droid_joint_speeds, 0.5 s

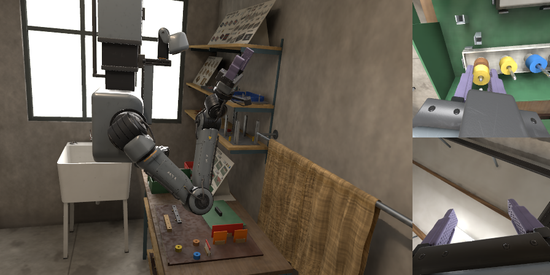R joints 42 7 -21 136 49 -5 -39, 395 -308 923, 26 -46 85, 53 80 27, 94. L joints 9 17 65 67 10 -86 5, 231 703 71, 0 -1 -100, 99 -14 0, 30. Torso joints 626. Base. Camera 86 -1277 914, 20 95 -25, 98 -19 8

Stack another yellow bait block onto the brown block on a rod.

[0.00, 0.00, 0.00, 0.00, 0.00, 0.00, 0.00, 0.00, 0.01, 0.01, 0.01, -0.06, -0.01, 0.05, 0.00, 0.52, 0.000, 0.000, 0.000, 0.000]
